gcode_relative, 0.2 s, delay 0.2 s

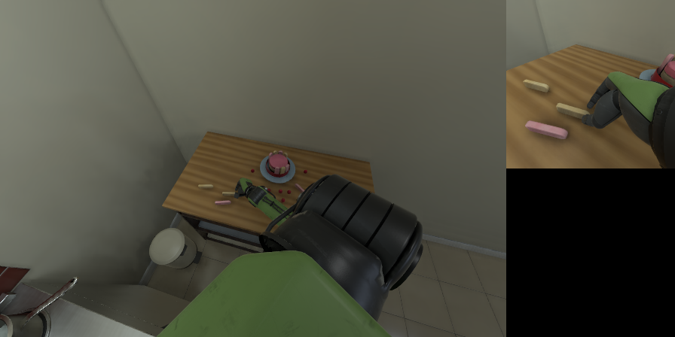R 457 -265 911, 35 34 -87, 72 -69 2, 9, tips 15 28 125, 16 61 126, 7 44 68, -10 42 61. Base. Camera 103 -50 1689, 42 -39 -82, -68 -73 0

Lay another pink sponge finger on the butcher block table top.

G91 G1 X2.0 Y-35.0 Z13.5 A-10.2 B2.0 C6.0 S14.1
M100 (ring) 0.0 -0.6 0.9
